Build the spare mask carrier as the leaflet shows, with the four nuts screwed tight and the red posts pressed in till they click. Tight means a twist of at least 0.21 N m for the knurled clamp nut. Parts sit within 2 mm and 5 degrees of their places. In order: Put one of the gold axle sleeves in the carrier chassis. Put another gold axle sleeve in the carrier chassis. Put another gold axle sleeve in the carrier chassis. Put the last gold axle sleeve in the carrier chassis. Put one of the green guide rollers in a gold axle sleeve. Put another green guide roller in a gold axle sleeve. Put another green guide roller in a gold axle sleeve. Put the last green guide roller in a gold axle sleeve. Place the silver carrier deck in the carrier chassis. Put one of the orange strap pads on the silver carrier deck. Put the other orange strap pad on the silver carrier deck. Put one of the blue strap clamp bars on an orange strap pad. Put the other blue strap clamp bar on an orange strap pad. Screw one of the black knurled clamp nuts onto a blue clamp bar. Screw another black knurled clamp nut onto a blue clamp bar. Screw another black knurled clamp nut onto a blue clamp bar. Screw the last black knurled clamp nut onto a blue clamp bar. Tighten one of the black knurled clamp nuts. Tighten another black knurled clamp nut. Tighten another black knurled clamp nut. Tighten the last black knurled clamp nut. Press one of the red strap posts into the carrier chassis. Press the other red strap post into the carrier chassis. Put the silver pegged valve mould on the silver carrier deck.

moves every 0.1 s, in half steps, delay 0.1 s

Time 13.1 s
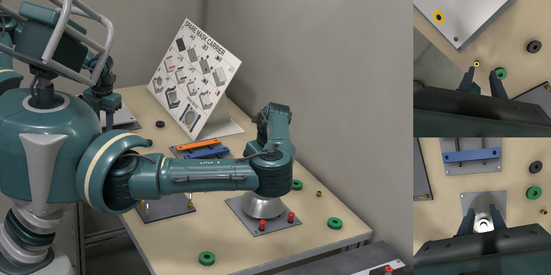C530 R551730597490598519591501542034e543670512 L432737661501600500590499457034e358663665

R587498523513596503500e499494504
R586498520513594500500
R588496521511592496500
R586496520509590495500
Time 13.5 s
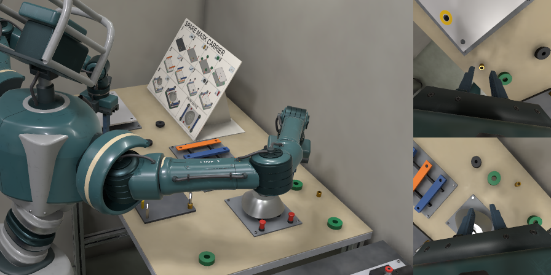C530 R570730601508595529596501472034e543669515 L431739662501600500591499459034e357664665

R585500518511586493500
R577516515509582492500
R565532511506578492500
R542544505505574491500e496502553
